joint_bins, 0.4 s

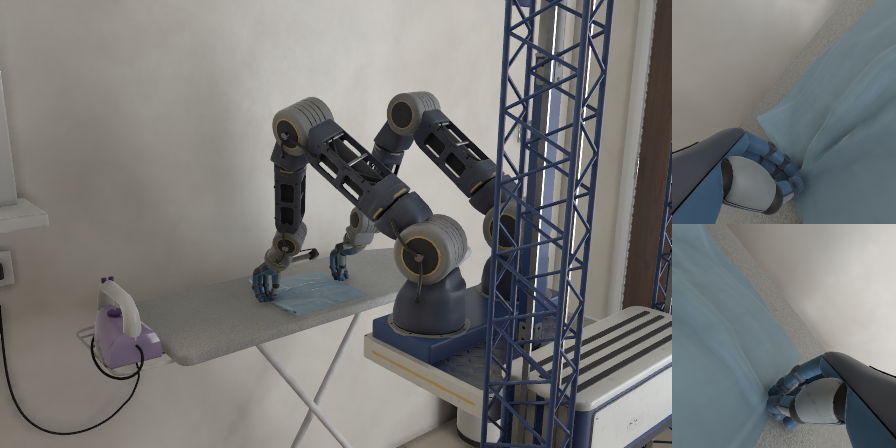R joints -10 45 -1 114 22 -17 -11, 733 -64 892, 0 0 -100, 100 -5 0, 0, tips 14 42 104, 18 49 105, 4 39 105, -11 39 102. L joints 24 47 22 116 30 -22 -41, 726 175 892, 0 0 -100, -100 -8 0, 0, tips 13 -36 102, 17 -49 105, 3 -47 104, -10 -45 102. Torso joints 599. Camera -619 1012 1498, 76 -60 -25, -62 -79 0

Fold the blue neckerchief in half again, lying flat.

126 124 126 129 129 132 127 1 128 128 128 128 128 128 128 128 128 128 128 128 127 124 127 129 130 131 128 0 128 128 128 128 128 128 128 128 128 128 128 128 128
